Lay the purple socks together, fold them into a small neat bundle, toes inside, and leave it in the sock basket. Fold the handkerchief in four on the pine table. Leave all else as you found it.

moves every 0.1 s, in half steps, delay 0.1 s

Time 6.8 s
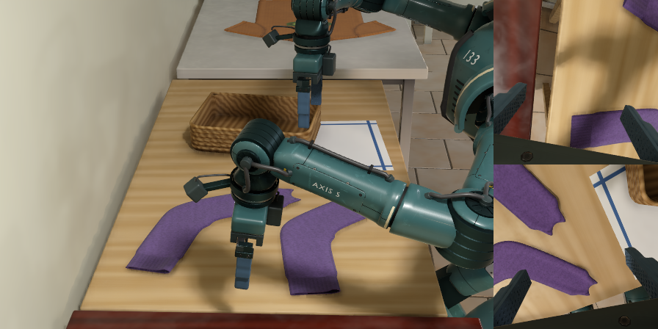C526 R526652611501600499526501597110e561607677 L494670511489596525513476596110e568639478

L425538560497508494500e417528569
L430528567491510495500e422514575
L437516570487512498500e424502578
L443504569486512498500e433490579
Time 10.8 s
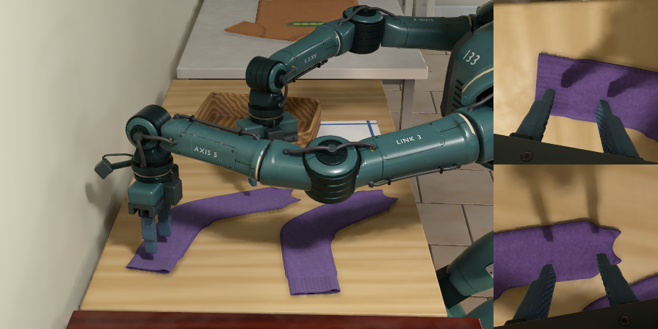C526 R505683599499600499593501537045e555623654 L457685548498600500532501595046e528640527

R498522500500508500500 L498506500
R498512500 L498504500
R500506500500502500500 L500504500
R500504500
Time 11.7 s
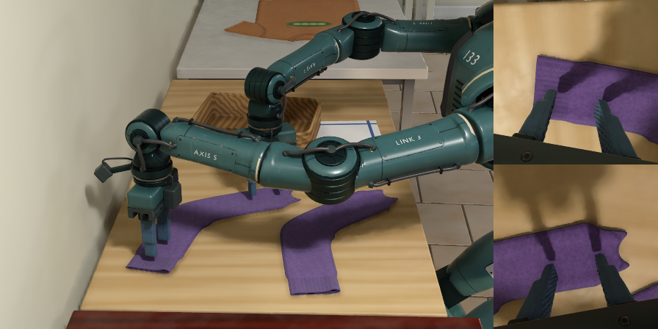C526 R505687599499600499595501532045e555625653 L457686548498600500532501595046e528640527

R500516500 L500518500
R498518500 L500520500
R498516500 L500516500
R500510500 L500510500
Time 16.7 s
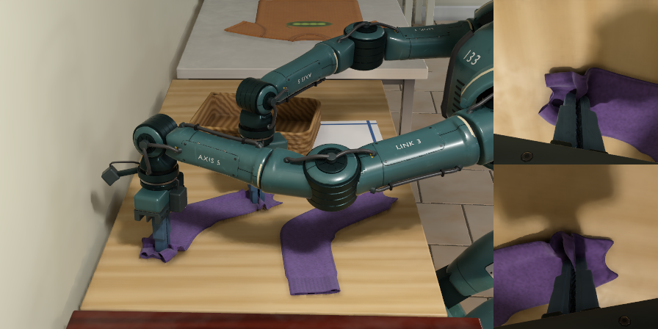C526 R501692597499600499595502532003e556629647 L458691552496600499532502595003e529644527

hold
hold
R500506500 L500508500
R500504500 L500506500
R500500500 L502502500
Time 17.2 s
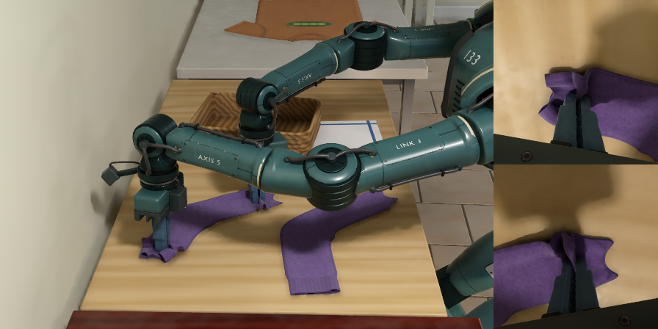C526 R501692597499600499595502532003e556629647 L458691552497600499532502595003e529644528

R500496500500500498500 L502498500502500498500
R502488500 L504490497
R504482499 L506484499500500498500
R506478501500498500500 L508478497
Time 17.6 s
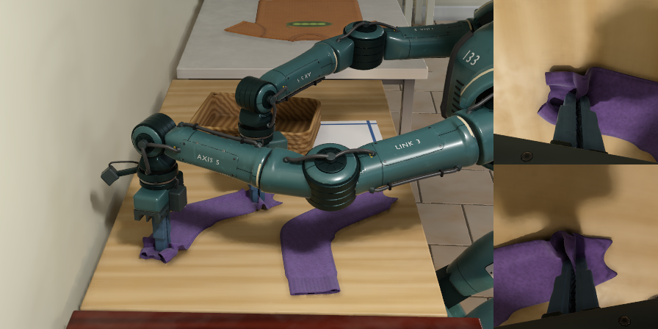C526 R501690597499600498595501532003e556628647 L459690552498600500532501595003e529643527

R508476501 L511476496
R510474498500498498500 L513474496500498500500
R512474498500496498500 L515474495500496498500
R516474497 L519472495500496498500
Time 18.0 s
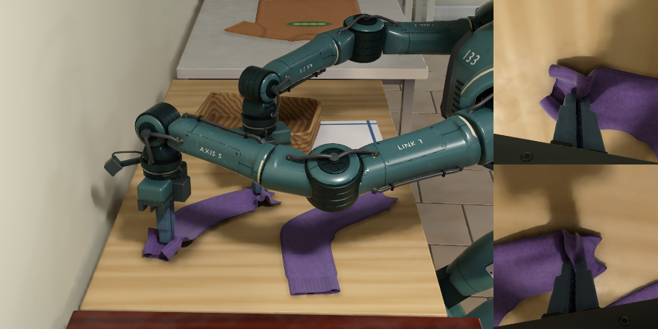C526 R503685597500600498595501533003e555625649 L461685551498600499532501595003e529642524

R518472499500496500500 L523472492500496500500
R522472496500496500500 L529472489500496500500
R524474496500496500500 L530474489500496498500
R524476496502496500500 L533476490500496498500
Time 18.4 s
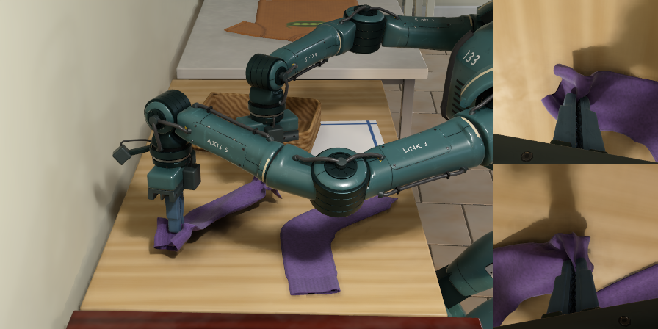C526 R507679597500600498594501535003e556621652 L466678550498600499529501596003e531642519

R526480498502494498500 L533480490500496500500e516492463
R526484498 L532486488502496500500e515486461
R526488498500496500500 L533488490502496500500e516484463
R526492496500494500500 L533492490500494500500e516484465
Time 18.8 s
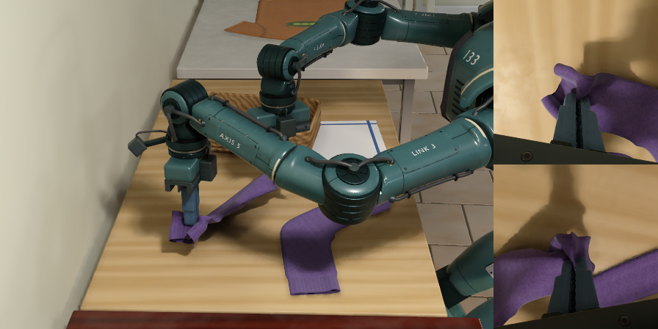C526 R512674596500600499592500538003e556618655 L473674547498600499526501597003e534640511

R524494496500494500500 L533492490500494498500e517488469
R526494496500494498500 L533494490500494498500
R528496495500494498500 L535496490500494500500
R528496495500494500500 L534496488500494500500
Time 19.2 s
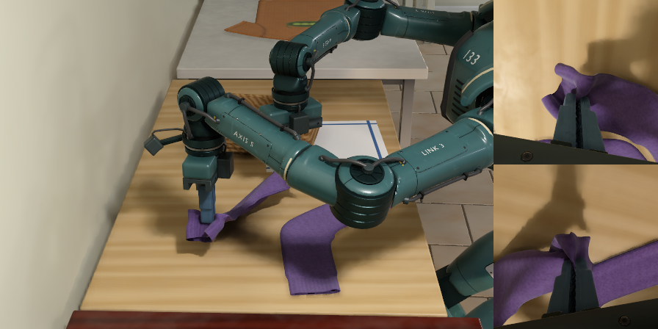C526 R518673595500600499591500542003e556616658 L481672546499600499522501598003e538638504

R526496496 L536496488
R526496498500496500500 L537496490500496498500
R528496497500494498500 L535498490500494500500
R526498496500494498500 L533498490500494500500
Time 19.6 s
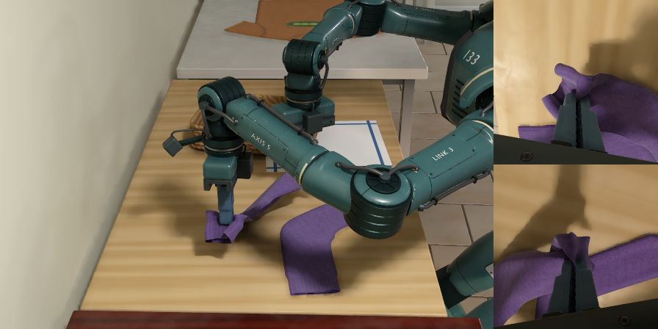C526 R523672594500600499589501545003e556615661 L489671543499600499518501598003e543639498

R522498496500496500500 L529498491
R518498497 L523500494500498498500
R514500498500498500500 L515500495500498500500
R508500499 L510500496500498500500
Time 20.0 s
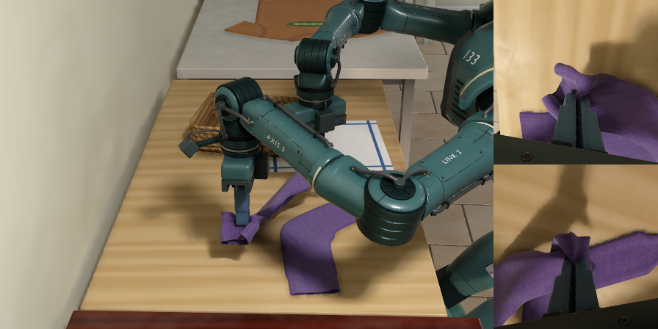C526 R528671594500600499588501548003e557614662 L495671541499600499515501599003e547639493

R504500499500498500500 L506500499
R502500500
hold
hold
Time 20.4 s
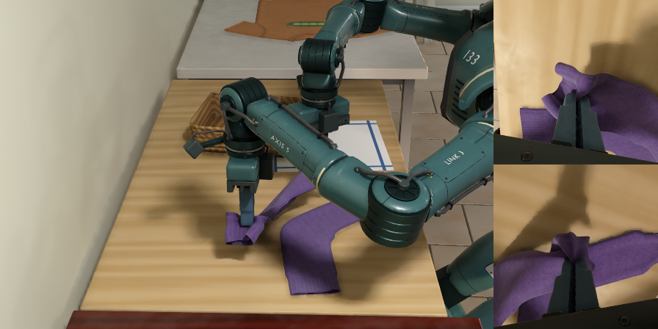C526 R530671593500600499587501549003e557614662 L497671541499600499515501599003e548639492

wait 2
L502500500500498500500
R502502500
R506504499500498500500 L506502497
R508506499 L508504497
R510506498500498500500 L511506496500498500500
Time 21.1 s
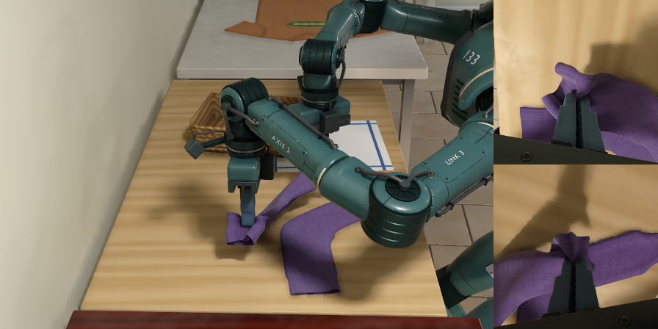C526 R530672593500600499587501549003e557614662 L497671541499600499514501599003e548639492

R512508498 L515508495500496500500
R516510499500496500500 L517510495
R518512499 L519510495502496502500
R518512497500496500500 L523512494
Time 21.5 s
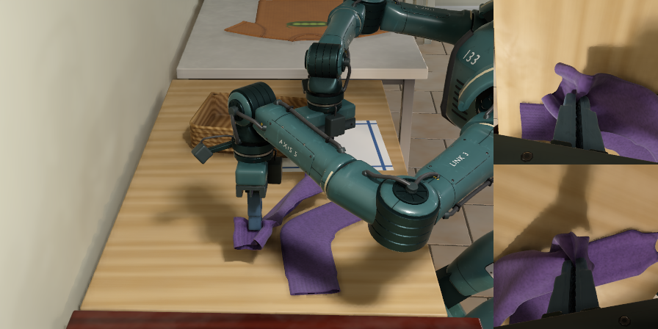C526 R533674593500600499586501551003e557615663 L500673540499600499512501599003e550639490

R520512497500496500500 L523512494500496500500
R522512498500496500500 L523512494500496500500
R522512498500496500500 L525514494500496500500
R522510496500496500500 L525514494500496500500
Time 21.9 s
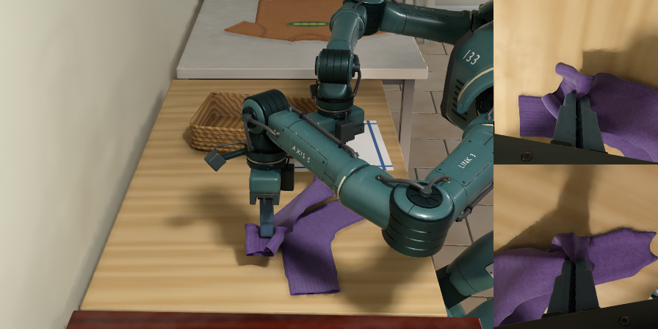C526 R537676592500600499585501553003e556616664 L505675539498600500509501600003e555639486

R522510496500494500500 L525514494500496500500
R522510496500494500500 L525514492500496498500
R522510496500496500500 L525512492500496498500
R522510496500496500500 L525514494500496500500
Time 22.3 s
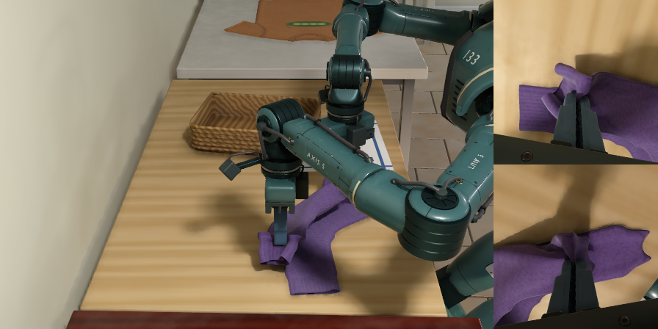C526 R542679592500600498583501556003e556617664 L511678537498600499506501600003e559638482

R521510494500496500500 L525514494500496500500
R521510494500496500500 L523514494500496500500
R520512497500496498500 L523514494
R520512497 L523514494500498500500
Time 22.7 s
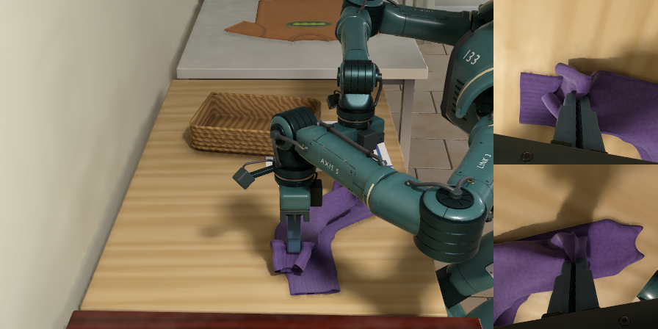C526 R547681591499600499581501558003e556617664 L516682536498600499504501600003e564637479

R516512497500496500500 L521514494500496500500
R512514498 L518514497
R506516499 L511514496500498500500
R502518500 L508514497500498500500
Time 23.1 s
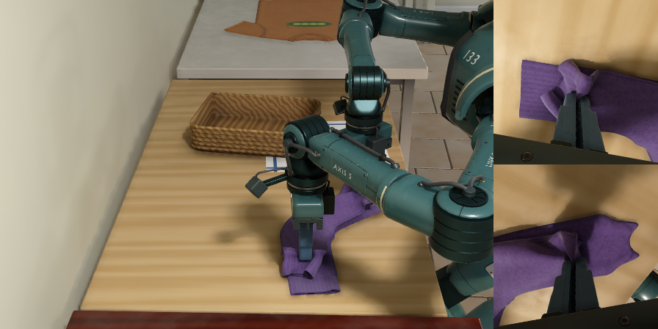C526 R550684590500600498580501560003e556619664 L521685535498600499502501600003e568635477

R498518500 L508512497
R496518501 L506510499
R494516501 L504508499
R494514501 L502506500
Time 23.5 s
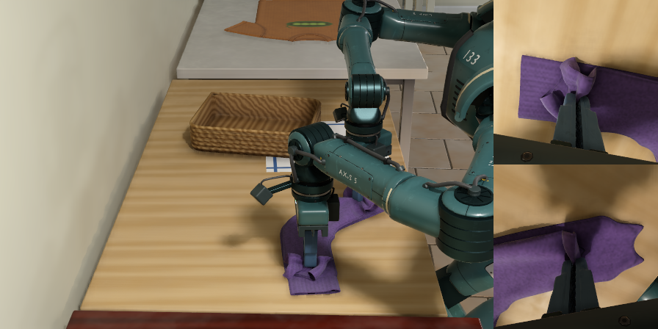C526 R550687590500600498580501560003e556621663 L523687534498600499501501600003e569635476

R496510499 L500506500
R496506499 L500504500
R498504500
L500500500500498500500
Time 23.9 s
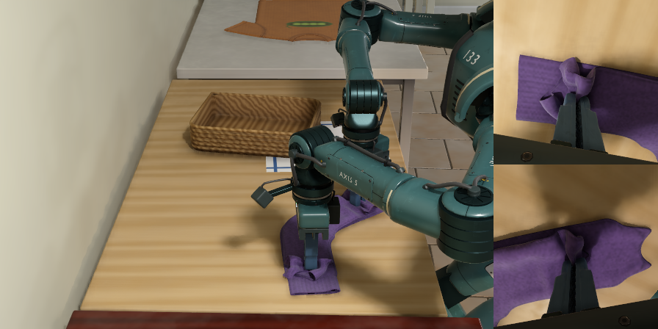C526 R549690590500600499580501560003e556622663 L523688534498600499501501600003e570635476

R500500500500502500500
hold
hold
R500498500
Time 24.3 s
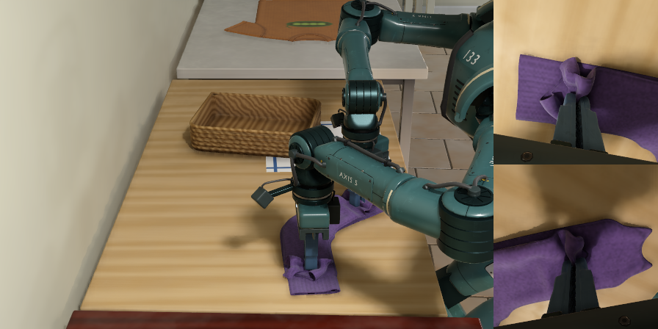C526 R549690590500600498580501560003e556622663 L523688534498600499500501600003e570635476

R498494500502498498500
R498486498507498493500
R498480498508500488500
R498478498510500488500
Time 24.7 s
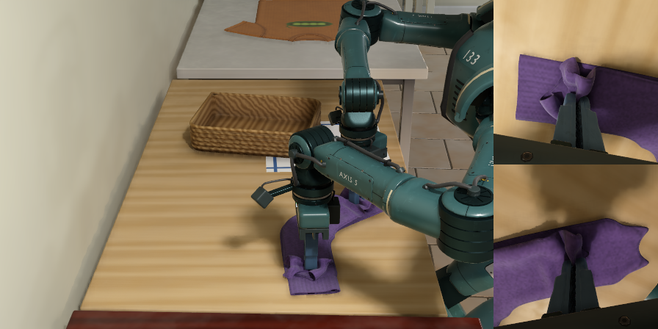C526 R548688590504600501580496560003e556621662 L523688534498600499500501600003e570635476

R496476499510500486500
R497478496510500486500
R500482498512500486500
R502486500513498483500
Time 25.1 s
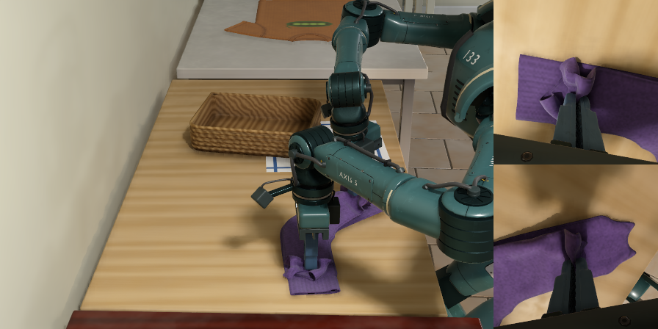C526 R548683589514599509579484559003e556620657 L523688534498600499500501600003e570635476

R500486500513500481500
R500488500513500481500
R502490502513500483500
R502492502511500484500
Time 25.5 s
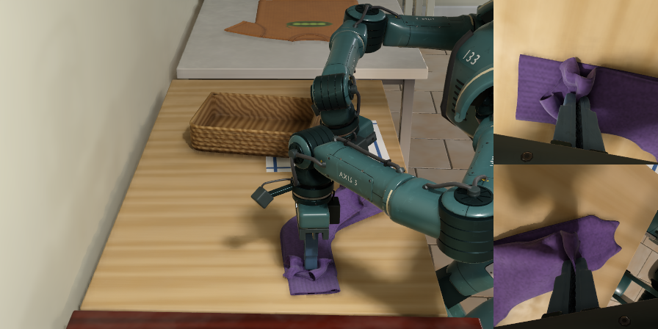C526 R548680589527595519576467557003e556621650 L523688534498600499500501600003e570635476

R502494502512500486500
R500496502508500490500
R500498502505500493500
hold
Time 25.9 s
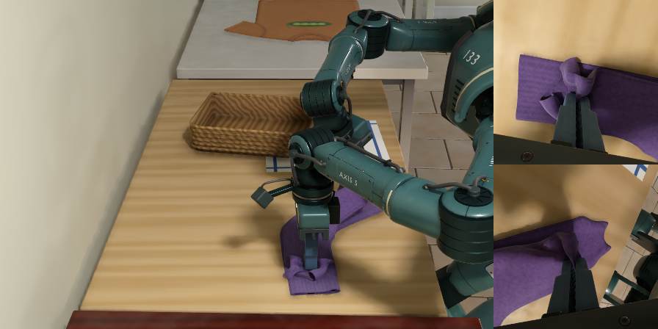C526 R548678590535590525572457554003e556622644 L523688534498600499500501600003e570635476

R500500500
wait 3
R502502500
hold
R502506502498500502500
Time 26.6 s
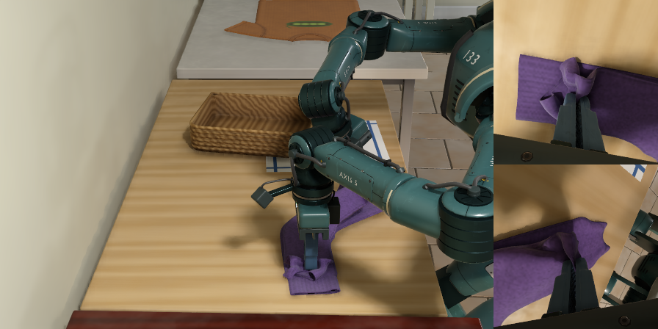C526 R548678590536590526572456554003e556622644 L523688534498600499500501600003e570635476

R503510504
R505512503497500505500
R505514503495500505500
R502516502495500507500
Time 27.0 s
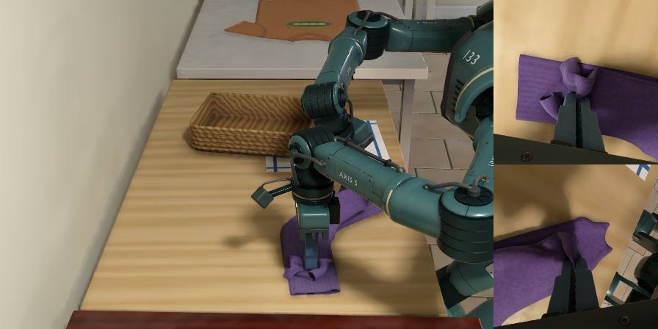C526 R549680590534591524573459555003e556623646 L523688534498600499500501600003e570635476

R500516500495500507500
R500514500493500507500
R500514500493500507500
R495512497495500507500
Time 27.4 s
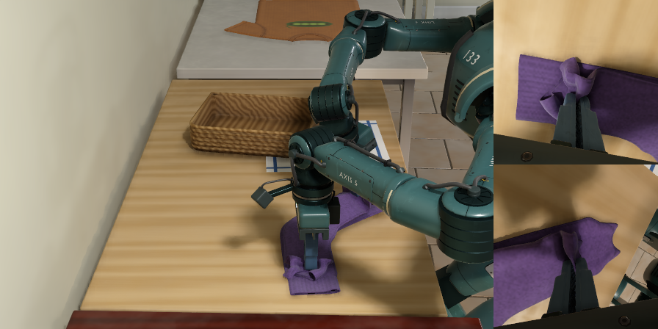C526 R549684591529594520575465556003e556623649 L523688534498600499500501600003e570635476

R493510495495500507500
R491508493493500509500
R486506492493500509500
R486504490493500507500
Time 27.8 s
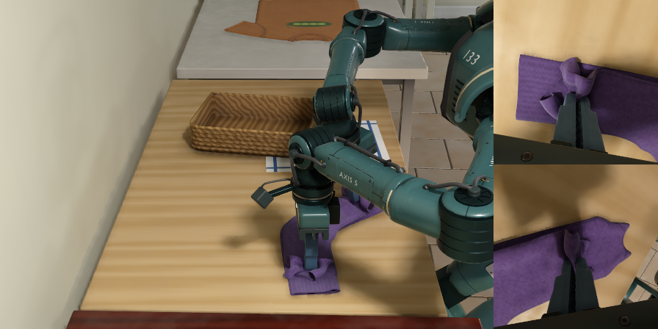C526 R548686590523596516577472558003e555624651 L523688534498600499500501600003e570635476

R488504490495500507500
R491502493495500507500
R489502494497500507500
R488502492497500505500
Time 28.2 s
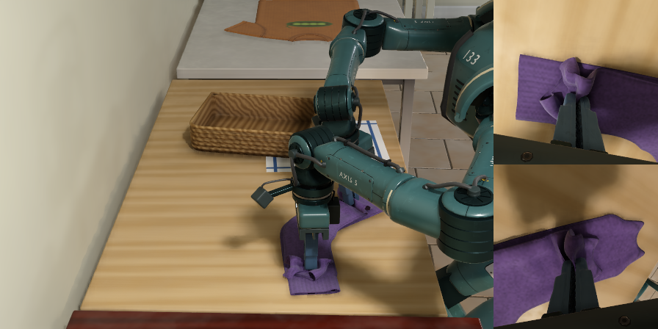C526 R546687588518598512578478559003e555624651 L523688534498600499500501600003e570635476

R488502490497500505500
R488500490497500505500
R488500492497500505500
R488502492495500505500
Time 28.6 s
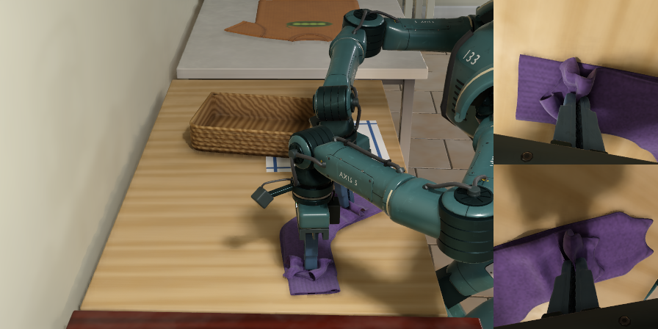C526 R543687586515598510579482559003e555623650 L523688534498600499500501600003e570635476

R490500492497500505500
R493500495498500502500
R495500495498500502500
R495500497498500502500
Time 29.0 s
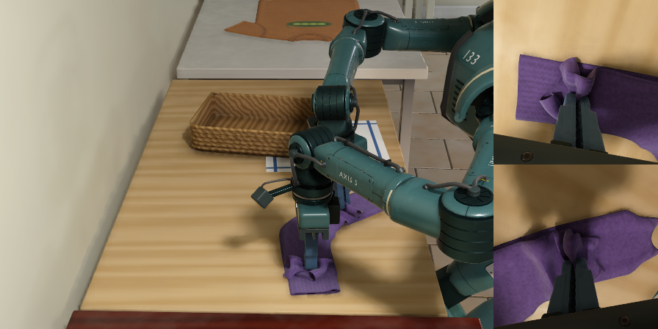C526 R541687584512599508579486559003e556623650 L523688534498600499500501600003e570635476

hold
hold
hold
R500498500
R500496500
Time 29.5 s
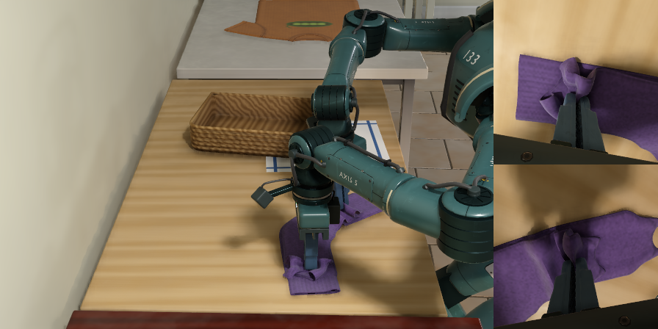C526 R540687584511599507579487559003e556623650 L523688534498600499500501600003e570635476

R500492502502500498500
R502486502503500495500
R502484500503500493500
R502482502505500493500
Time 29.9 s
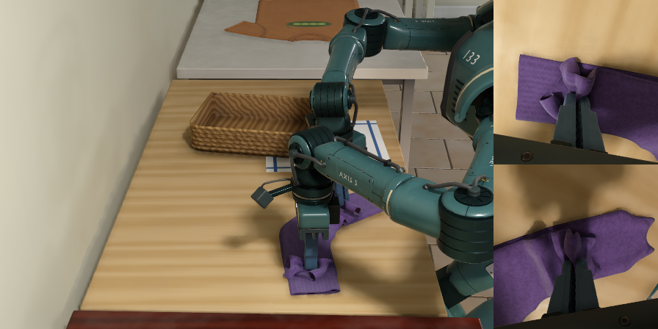C526 R541685584513599509579484559003e556623649 L523688534498600499500501600003e570635476

R502484502505500493500
R504486501505500493500
R507488505507500491500
R512488508508500490500
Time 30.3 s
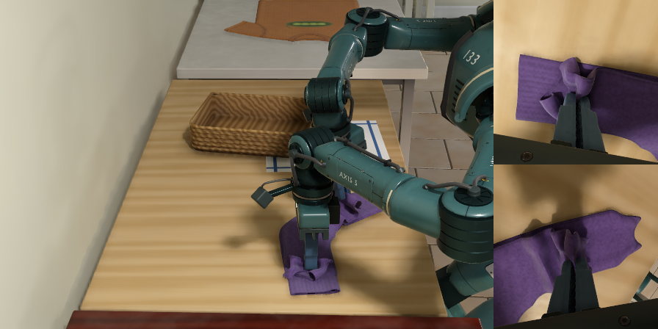C526 R541682584519597512578477558003e556622647 L523688534498600499500501600003e570635476

R516490511508500490500
R519492515508500488500
R519496515508500488500
R519498513508500488500
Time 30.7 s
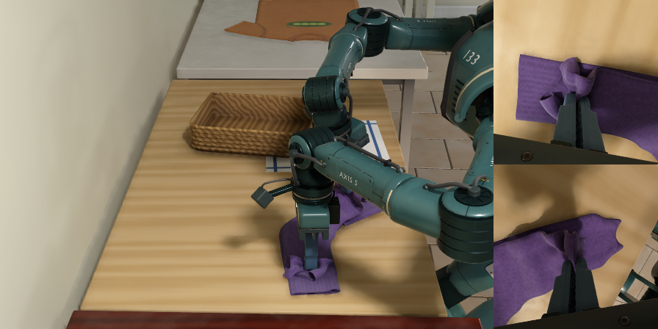C526 R545679587527595518576468557003e556622646 L523688534498600499500501600003e570635476

R519500513508500488500
R519500513508500488500
R516502511508500490500
R514504510507500491500
